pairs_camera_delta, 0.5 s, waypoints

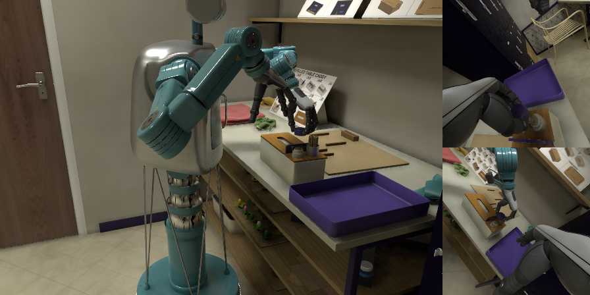R 132 -85 964, 0 94 34, 86 -17 48, 96, tips 15 -12 123, 21 106 124, 4 106 125. L 260 -59 1187, 0 94 35, -73 -24 64, 31, tips 15 -23 124, 21 -68 125, 4 -70 125. Base. Camera 1375, 0 -94 -34

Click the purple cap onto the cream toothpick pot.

R: position x=+0 y=+0 z=+0 thumb thumb_x=+0 thumb_y=+0 thumb_z=+0 index index_x=+0 index_y=+0 index_z=+0 middle middle_x=+0 middle_y=+0 middle_z=+0 | L: position x=+0 y=+14 z=+5 rotation rx=-1.1 ry=+0.4 rz=-0.4 grip=-15 thumb thumb_x=+2 thumb_y=-24 thumb_z=-7 index index_x=-1 index_y=+16 index_z=-4 middle middle_x=+1 middle_y=+10 middle_z=-3 | base forward=+0 left=+0 turn_left=+0.0
